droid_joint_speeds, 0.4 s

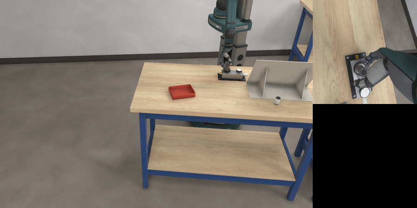R joints -65 45 103 33 144, 271 476 958, -12 59 -80, 15 -79 -60, 62, tips 16 8 124, 21 85 126, 4 85 125. Torso joints 775. Base. Camera 1419 2080 1960, -28 -77 -58, -94 35 -1

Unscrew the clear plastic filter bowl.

[0.11, 0.08, -0.18, 0.09, -1.98, 0.53, -0.001, 0.016, -0.002, 0.000, -0.009, -0.002, -0.002, -0.006, -0.002, 0.000, 0.000, 0.000, 0.000]
